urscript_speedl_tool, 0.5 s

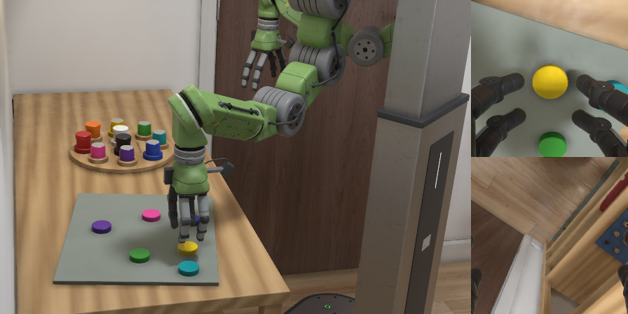R 118 662 2166, 0 100 0, -60 0 -80, 126, tips 18 -74 147, 18 74 147, -18 74 147, -18 -74 147. L -59 741 1391, 0 100 1, 32 0 -95, 44, tips 18 30 147, 18 -30 147, -18 -30 147, -18 30 147. Base. Camera 802, 2 39 92, 100 -5 0

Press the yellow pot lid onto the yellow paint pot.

speedl(in_tool([0.000, 0.001, 0.000, 0.00, 0.00, 0.00]), a=5) # right
rq_move(0) # right
set_thumb([0.000, 0.000, 0.000]) # right
set_index([0.000, 0.000, 0.000]) # right
set_middle([0.000, 0.000, 0.000]) # right
set_ring([0.000, 0.000, 0.000]) # right
speedl(in_tool([0.001, -0.001, 0.046, 0.00, 0.00, 0.00]), a=5) # left
rq_move(177) # left
set_thumb([0.000, -0.008, -0.001]) # left
set_index([0.000, 0.007, -0.001]) # left
set_middle([0.000, 0.009, -0.001]) # left
set_ring([0.000, -0.009, -0.001]) # left
set_base([0.000, 0.000, 0.000])
